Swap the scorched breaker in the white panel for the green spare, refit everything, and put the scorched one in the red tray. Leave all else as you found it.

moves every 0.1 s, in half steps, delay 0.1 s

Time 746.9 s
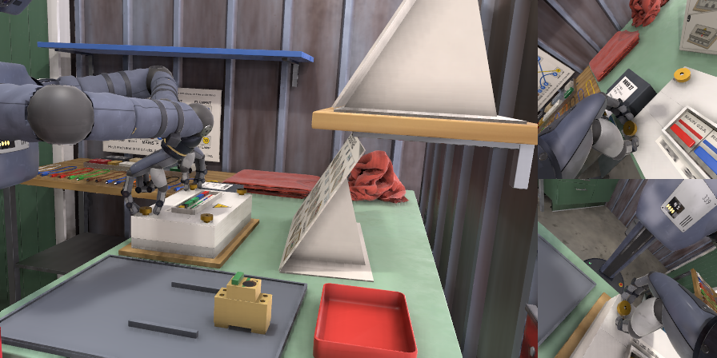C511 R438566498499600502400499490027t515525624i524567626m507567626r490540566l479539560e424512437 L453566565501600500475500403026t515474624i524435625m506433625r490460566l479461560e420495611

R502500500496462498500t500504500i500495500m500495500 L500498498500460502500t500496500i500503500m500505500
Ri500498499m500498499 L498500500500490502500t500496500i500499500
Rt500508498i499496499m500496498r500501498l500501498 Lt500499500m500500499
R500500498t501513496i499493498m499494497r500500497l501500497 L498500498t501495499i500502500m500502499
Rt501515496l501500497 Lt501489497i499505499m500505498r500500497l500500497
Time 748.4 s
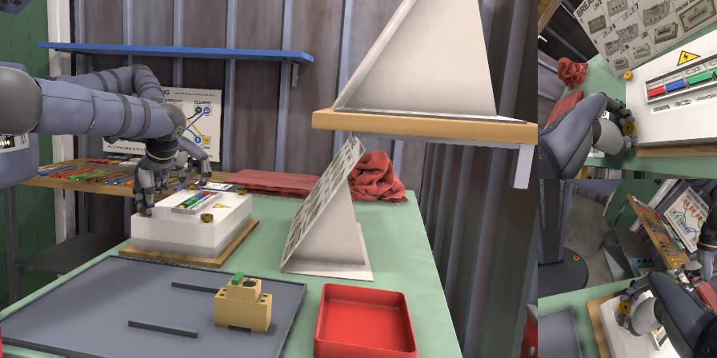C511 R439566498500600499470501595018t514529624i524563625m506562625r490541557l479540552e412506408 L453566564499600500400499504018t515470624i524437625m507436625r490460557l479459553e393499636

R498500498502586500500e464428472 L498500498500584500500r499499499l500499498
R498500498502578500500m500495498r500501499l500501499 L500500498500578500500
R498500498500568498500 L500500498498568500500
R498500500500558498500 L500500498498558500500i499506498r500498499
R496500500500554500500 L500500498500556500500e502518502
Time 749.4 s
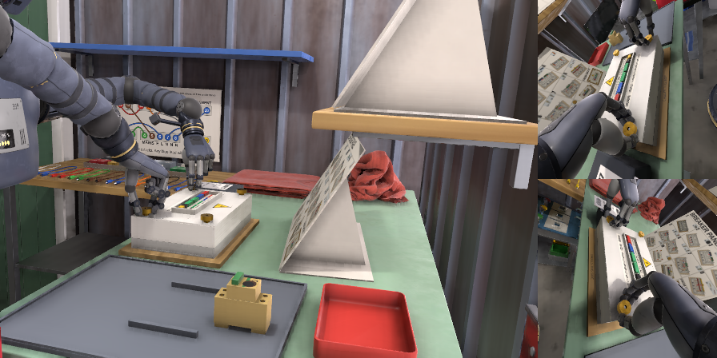C511 R439566497499600500580501560018t513530624i524563625m506563625r490542556l477542551e407485409 L454566565500600500470500595019t516471625i523438625m507437625r490457556l478458551e390506639

R498500502500596500500e540498568 L498500500500598500500
R500500502500608500500 L500500498500610500500
R500500502498612498500e546492607 L500500498500612502500
R500500502498612498500 L500500498500612502500e582496431
R500500502498612500500t509515495i498493497m499493497 L498500498500612500500t497484495m499505499
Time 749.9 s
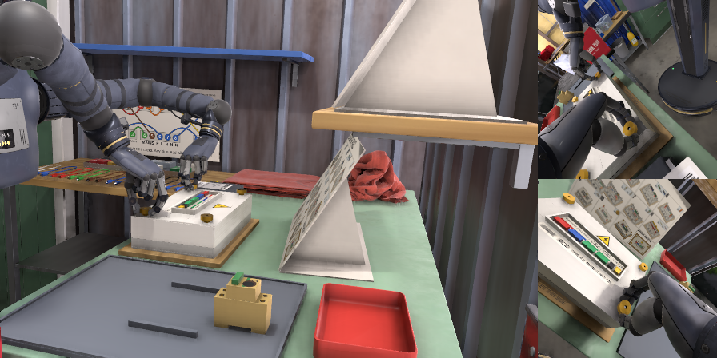C511 R439566498500600501596500471018t511529624i525562625m507564625r490543556l478542551e417485431 L454566565501600499560500580019t519471625i523437625m507438625r490457556l478458551e408507627

R500500500498614500500e528514593 L498500498502614500500e566494428
R498500498498612500500t507514496i498496498 L498500500502612502500t494485495i500506498m500503499
R498498496498578500500t503506499i499498500m500496499 L498500500504580502500t498494498i500504499m501500499
R498498496498534502500t500500501i500501500m501500500 Lt500502501i500501500m501498500
R494498494t497497500i500503501m501502500l501500500 L496498502502508500500t500504501i499500500m501497501
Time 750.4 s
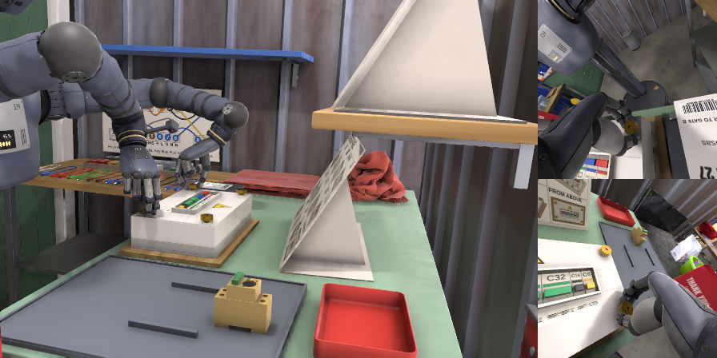C511 R439566498500600500549500413019t516529624i524561625m506564626r490543556l477542551e422489446 L454566564500600499598500518018t521471624i524435626m506440624r490457556l478458551e420506613

R494500498t497497500i500503500m501504500 L496500504502502500500t499505501i499498500m501495501
Rt497497499i500504500m500505500 L498500504t499504500i499497500m500495500
Rt499495500i500508500m500505500r500499502l501500501 Lt498505500i500494500m500492500r500501502l500501501
Rt501496500i500508500r500498506l501498505 Lt496504499r500502506l501502505
Ri499505500r500499504l501499503 Lr500501505l500501504
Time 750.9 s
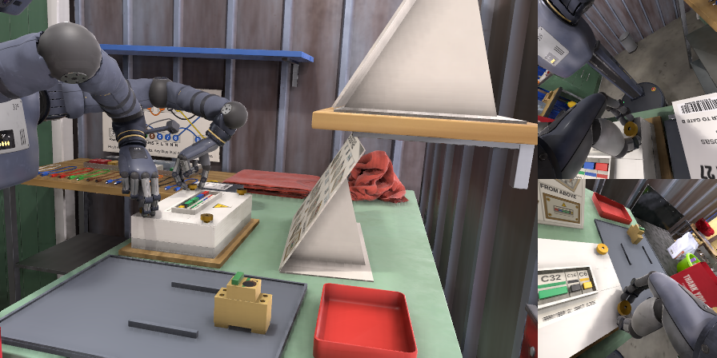C511 R439566498500600500549500413033t514523624i524570625m507571626r490542558l478541552e422489446 L453566564500600500599500517033t518478625i523430626m506430625r490458558l478460552e420506614

Rr500497504l501498505 Lt497500499r500501503l501501506
R500498500m499500500r500499505l501499504 L500498500r500502504
R500494500 L500494500l501501504
R502482498 L500482500500496500500r500501503l500500502
R504470496500498498500r500500502l500500501 L500468502500492500500r500500502e492482506
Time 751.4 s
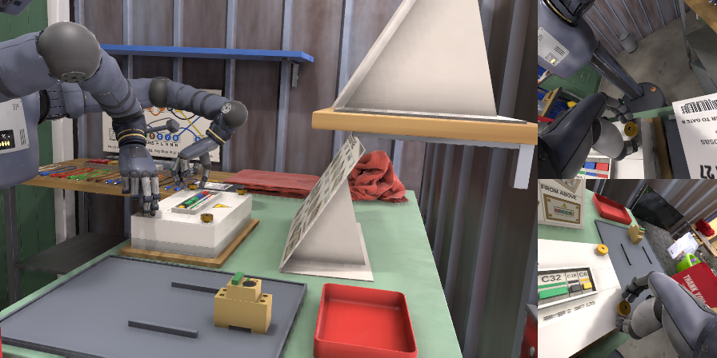C511 R439564498499600500549500413034t515522624i523572625m506571626r490540565l479539558e421488446 L453564564500600500598500518034t515478624i523429626m506429625r490461564l479461559e420506614

R511462485500494498500m500501500l500500501 L500458508500474500500t500502501i500498500m500498500e485480517
R522458467500490500500 L503456516500450500500r500499501e468482536
R537462446500484500500t500498500i500502500m500502500 L505464524500426500500t500503500i500497500m500497500e453490553
R550474429500478500500 L508476532500408500500e442498564
R557486418500476500500t500497500i500503500m500502499 L508486538500398500500t500503500i500497500m500497500e426506573
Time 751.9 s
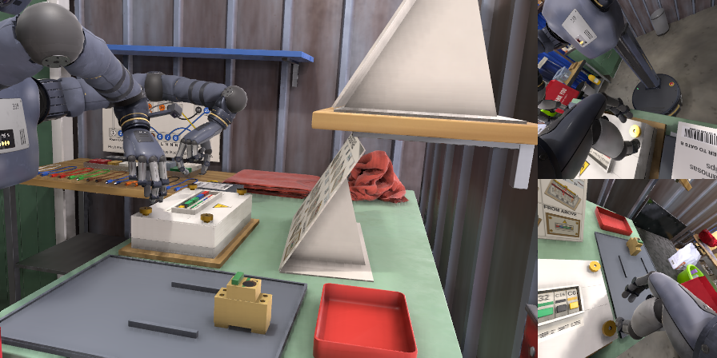C511 R447555487500600500559500419037t514521624i523573625m506573626r490540566l478539559e417483433 L455555569500600500576500564040t515480624i524426626m506426625r490460566l479461559e411502624

R561496414500474500500 L508490542500394500500e420510571
R561500412500474500500t501498500i500502500m500503500 L510492541500394500500t500504500i500496500m500496500e416512565
R561502412500474498500 L508494542500396500500e409510559
R561500412500476498500t500497500i500502500m500503500 L508496542500396500500t500504500i500496500m500496500
R561500412500476498500t500498500e462514436 L508494540500394498500
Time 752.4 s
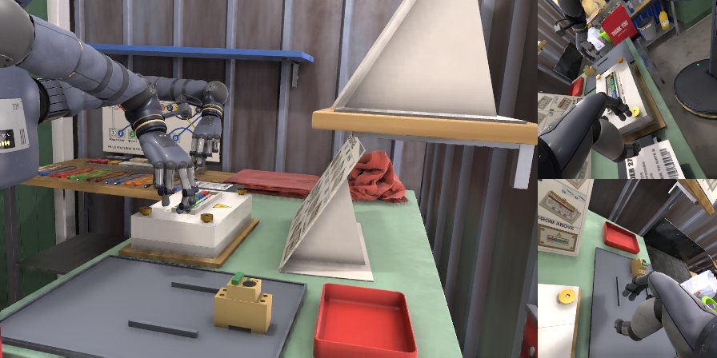C511 R463555464500600500576501435043t515518624i523576625m506576625r490540566l478539559e408486411 L457553581500600500490500600049t515485624i524421626m506421625r490460566l479461559e388505640

R563502412498474498500t500497500i500502500m500502500e465514444 L508496542500394500500t500503500i500497500m500497500
R563502414500474498500e467518450 L508494542500396500500
R561502414500474500500t500497500i500503500m500502500 L508496540500398500500t500503500i500497500m500497500
R563502414500474500500t500498500 L510496535500400500500
R563502414500474498500t500497500i500503500m500503500 L508496530500416500500t500503500i500497500m500497500
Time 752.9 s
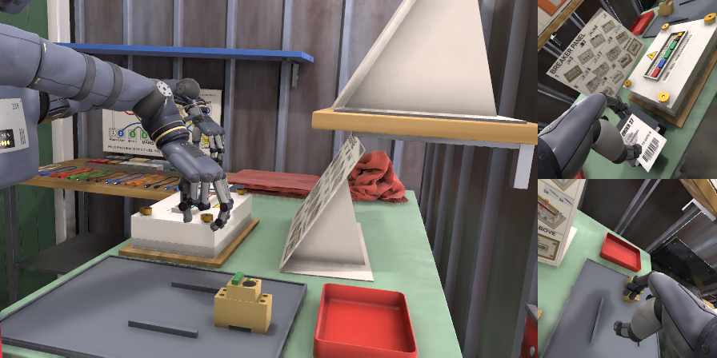C511 R480555441499600500589501455050t515514624i524579625m506579625r490540566l478539559e400491398 L459552591500600500413500550057t515489624i524417626m506417625r490460566l479461559e372511646

R561504416500474498500t500498500m500502500 L505498522502440500500
R557504420500476498500t500498500i500502500m500502500e491520485 L503500512502464500500i500499500m500499500
R554506427500478500500e496516492 L502500504500484500500
R543504441500480498500t500499500m500501500
R530504462500486498500
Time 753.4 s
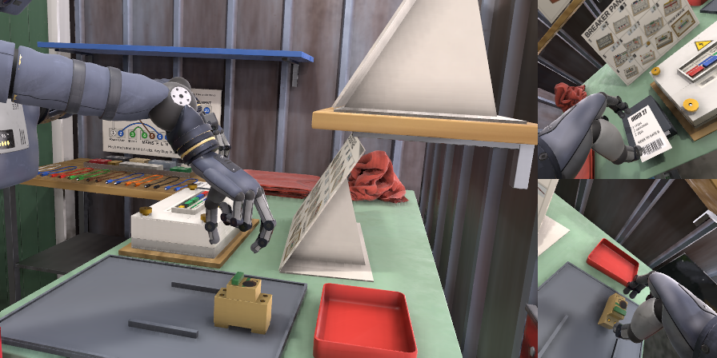C511 R495556422500600500597500475054t515512624i524582625m506582625r490540566l478539559e398496394 L460552594500600499402500522060t515491624i524416626m506416625r490460566l479461559e371511646

R515502479500492498500
R506500494
R500500498500500500500
hold
hold
R500510502
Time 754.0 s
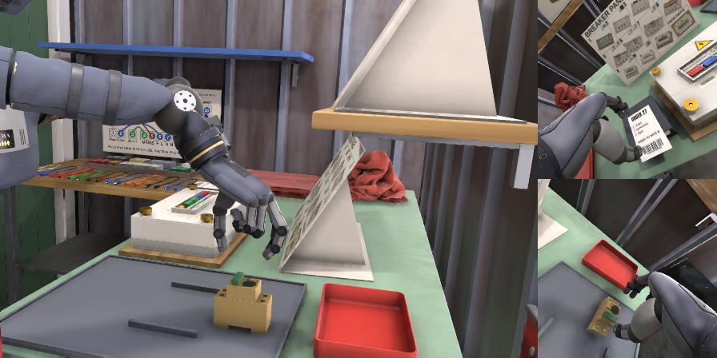C511 R497557419500600500598500479055t515512624i524582625m506582625r490540566l478539559e398498394 L460552594500600500402500522060t515491624i524416626m506416625r490460566l479461559e371511646

R500524502
R500542500
R500554500
R498558500 L500500500
R500548500e504514502
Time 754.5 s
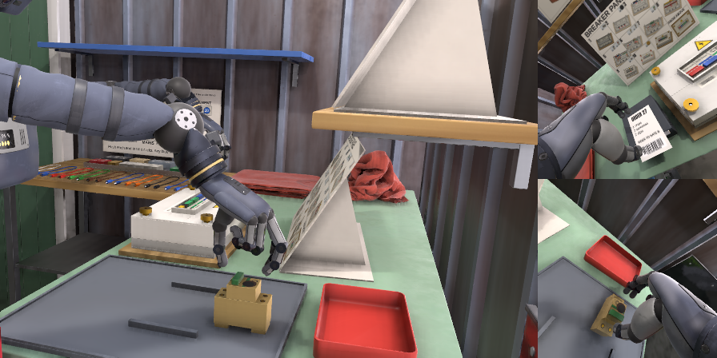C511 R497566419500600500598500479055t515512624i524582625m506582625r490540566l478539559e400503394 L460552594500600500402500522060t515491624i524416626m506416625r490460566l479461559e371511646

R500532500
R500516500
hold
hold
R500500500t500505500i500496500m500496500
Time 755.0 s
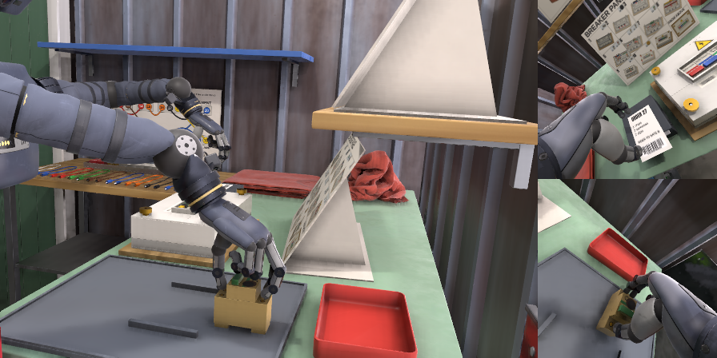C511 R497572419500600500598500479055t515512624i524582625m506582625r490540566l478539559e400504394 L460552594500600500402500522060t515491624i524416626m506416625r490460566l479461559e371511646

Rt500512500i500488500m500488500
Rt500512500i500488500
Rt500502500i500499500m500499500
Rt501514497i499496499m500496498r500501498l501500499
Rt503528492i499490497m500490496r500500497l501500497
Rt504534489i498484497m500485495
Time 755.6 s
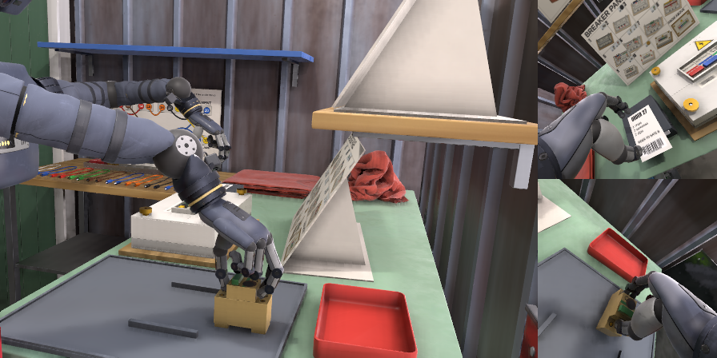C511 R497573419500600500598500478040t515520624i523575625m506575625r490540564l479539558e400504394 L460552594500600500402500522060t515491624i524416626m506416625r490460566l479461559e371511646

Rt503532490r500500497l501500497
Rt503533489i498481496m499482494r500500497l501500498
Rl500500498
Rr500500497l500500498
Rt503534489l500500498
hold
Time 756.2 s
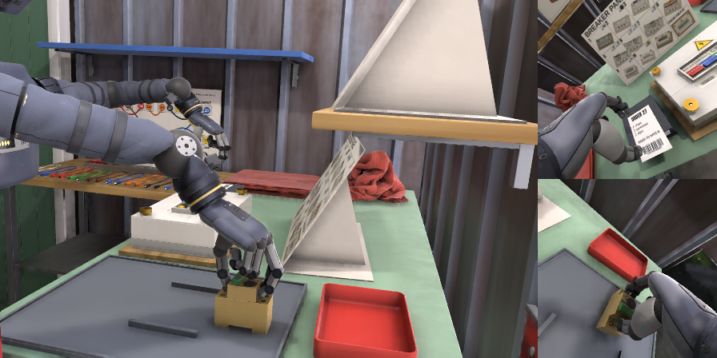C511 R497573419500600500598500479039t515521624i523575625m506575625r490540559l479540553e400504394 L460552594500600500402500522060t515491624i524416626m506416625r490460566l479461559e371511646

Rr500501498l500501498
R498498500
R498494500
R498486498r500501499l500501499
R500476498
R500460502
R500450502r499501499l500501499
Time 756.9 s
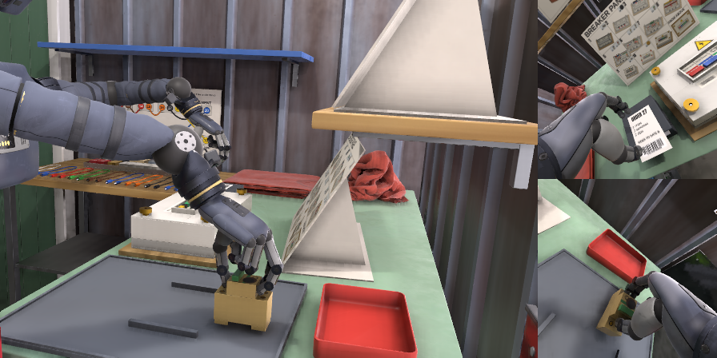C511 R497569419500600500598500478039t515521624i523575625m506574625r490541557l478541551e399502394 L460552594500600500402500522060t515491624i524416626m506416625r490460566l479461559e371511646

R500452502500498500500
R498466500
R500480500
hold
hold
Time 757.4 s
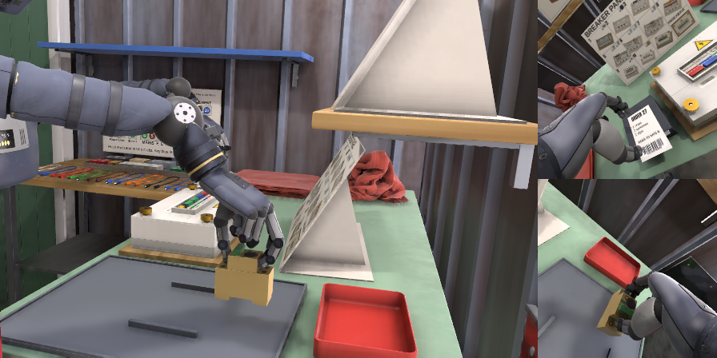C511 R497561419500600500598500479039t515521624i523575625m506574625r490542556l478542551e399500394 L460552594500600500402500522060t515491624i524416626m506416625r490460566l479461559e371511646

hold
R498498500 B504500501
B517500501
B533500500
B544500501
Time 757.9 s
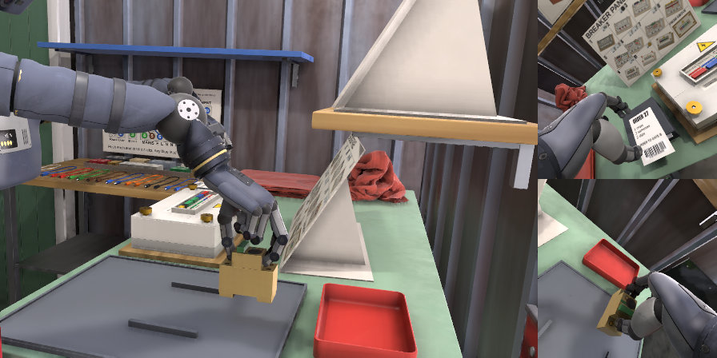C511 R502559418501600500598499479039t515521624i523575625m506574625r490542556l478542551e405500393 L466551593501600499402501522060t515491624i524416626m506416625r490460566l479461559e378511646

Rt502534489m500483495r500501500 B546500502
R502502500 B540500502
B527500501
R490490501 L490494501
hold
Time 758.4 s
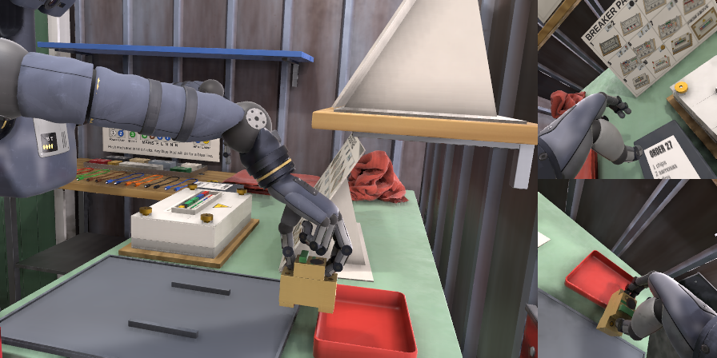C511 R522561417499600500598501480039t514521624i523574625m507575625r490543556l478542551e423500392 L485552592500600500402500522060t515491624i524416626m506416625r490460566l479461559e394511644

hold
hold
hold
hold
hold
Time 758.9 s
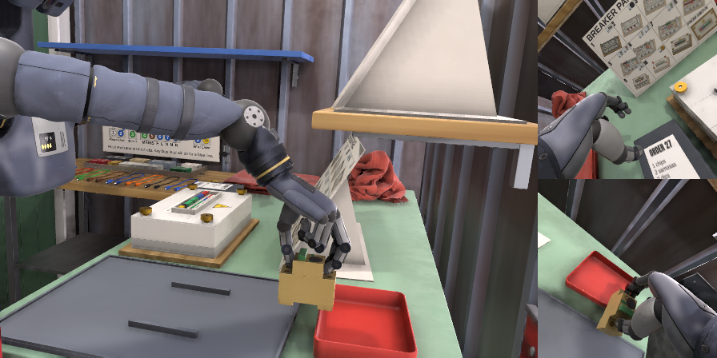C511 R521561417500600500598500479039t514521624i523574625m507575625r490543556l478542551e422500392 L484552592500600500402500522060t515491624i524416626m506416625r490460566l479461559e394511644

hold
hold
hold
R508498502500500496500
R518498503498500492500
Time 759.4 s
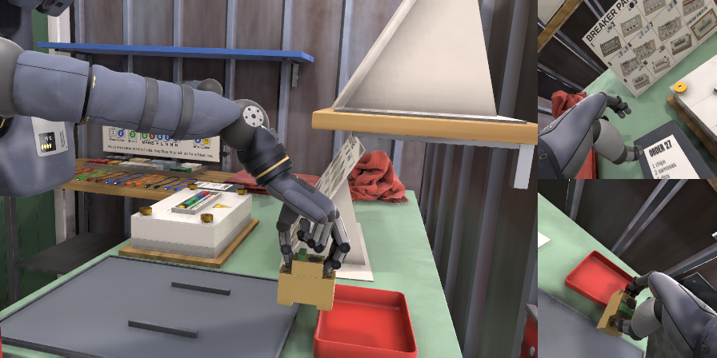C511 R521561417501600500598499479039t514521624i523574625m507575625r490543556l478542551e422500392 L484552592500600500402500522060t515491624i524416626m506416625r490460566l479461559e394511644

R532498506497500484500
R547500509495500478500
R555500509495498476500
R559502511495498478500
R555502509495500478500
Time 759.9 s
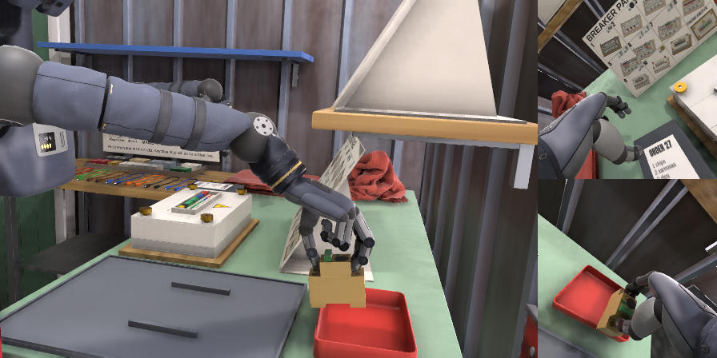C511 R534561419518598496596482480039t514521624i523574625m507575625r490543556l478542551e427503396 L484552592500600500402500522060t515491624i524416626m506416625r490460566l479461559e394511644

R549508509497500480500e523512525
R536518506500500492500t504534489i499482496m498482494
R524526503500500504500
R512534499503500514500
R506536498503500522500
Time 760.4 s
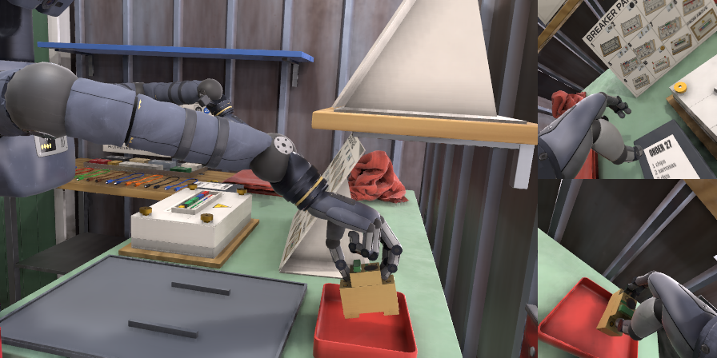C511 R543567420520598496596479481039t514521624i524574625m505575625r490543556l478542551e434507403 L484552592500600500402500522060t515491624i524416626m506416625r490460566l479461559e394511644

R504532498503500524500
R502524500503500520500
R502514500503500518500
R502508500503500516500
R500502502503500510500
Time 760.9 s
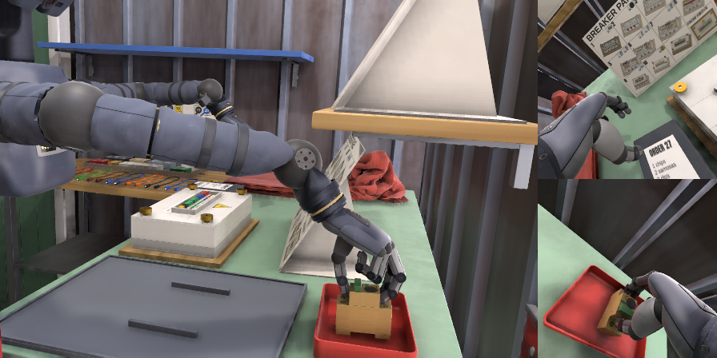C511 R543573420502600499598498480039t514521624i524574625m505575625r490543556l478542551e440512412 L484552592500600500402500522060t515491624i524416626m506416625r490460566l479461559e394511644

R500500500t503526493i499486497m500487496
Rt501509498i500495499m500495499
Rt500499500i500501500m500501500
Rt500498500i500502500m500502500
Rt500498500i500504500m500503500
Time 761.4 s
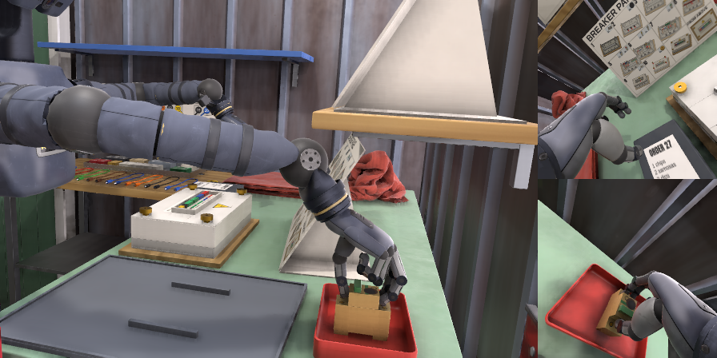C511 R543573420500600500598500480043t514518624i524576625m506576625r490543556l478542551e440513413 L484552592500600500402500522060t515491624i524416626m506416625r490460566l479461559e394511644

Rt500497500i500504500m500504500
Rt500487500i500511500m500511500r500499502l501498504
Rt500488500r500498506l500499503
Rt501492500r500499504l501498506
hold
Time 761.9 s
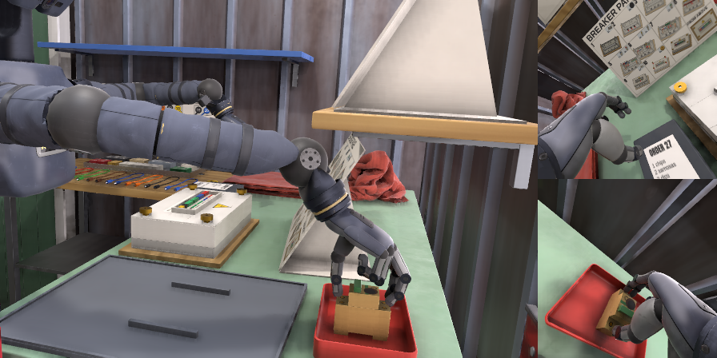C511 R543573420500600499598500480066t515506624i524587625m506587625r490541561l478540555e440513413 L484552592500600500402500522060t515491624i524416626m506416625r490460566l479461559e394511644

Rr500500502l500500502
Rl500500502
Rr500500502
Rr500500502
Rr500500502l501500502
Rr500500502
hold
R500500500500500498500r500499501
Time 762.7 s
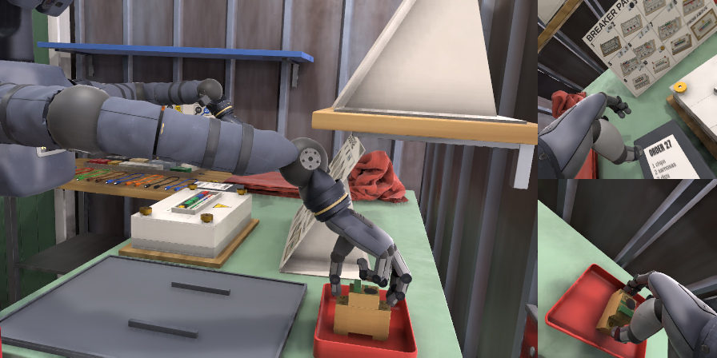C511 R543573420500600499598500480067t515506624i524588625m506588625r490541565l479539560e440513413 L484552592500600500402500522060t515491624i524416626m506416625r490460566l479461559e394511644

R498494500497500490500r500499501
R496484500495500478500m501500500
R492466500494500468500e467462452
R486454503494500468500e463456454
R474448508497500478500e461458458
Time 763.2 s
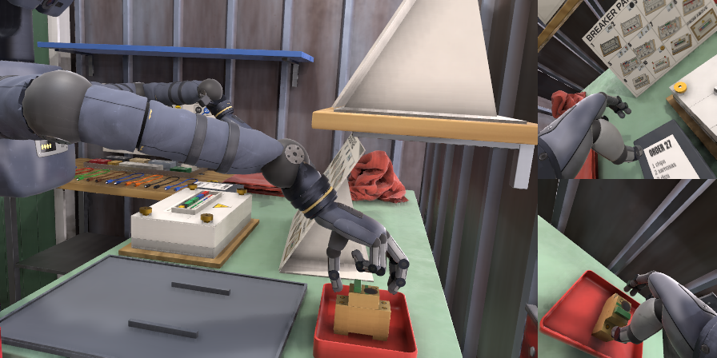C511 R542567420520598495596479481067t515506624i524588625m507588625r490540566l479539560e434506404 L484552592500600500402500522060t515491624i524416626m506416625r490460566l479461559e394511644

R461448510500500494500
R443456511503500510500
R427464514505500520500
R419472515505500524500
R417474515505500524500e460468472
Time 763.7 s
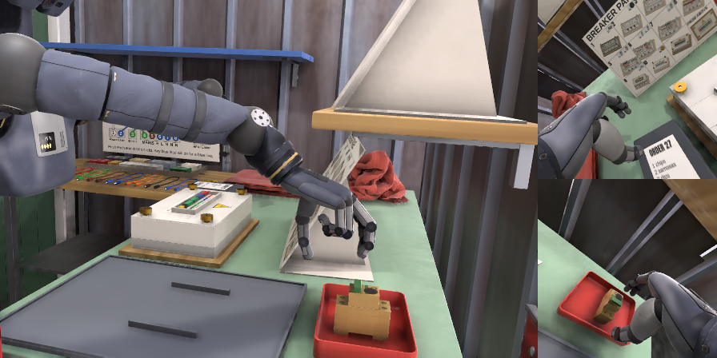C511 R526556423514599497597486480067t515506624i524588625m507588625r490540566l479539560e424497394 L484552592500600500402500522060t515491624i524416626m506416625r490460566l479461559e394511644

R415474517505500524500e460470474
R415474517505498522500e461472476
R417474517503498514500e456482473
R423476515e454488471
R440482510
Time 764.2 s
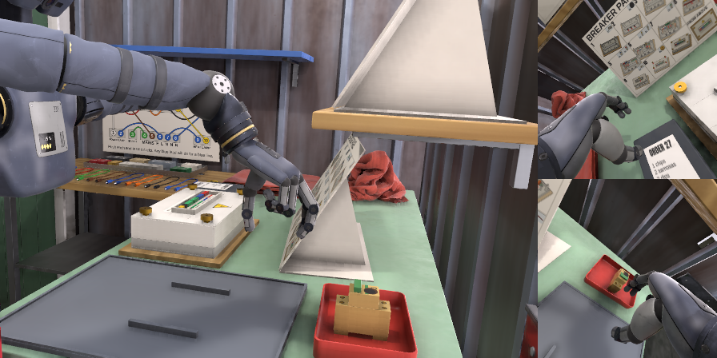C511 R504550427501600499598499480067t515506624i524588625m507588625r490540566l479539560e412491387 L484552592500600499402500522060t515491624i524416626m506416625r490460566l479461559e394511644

R460490506
R482496505
R494498502
hold
hold
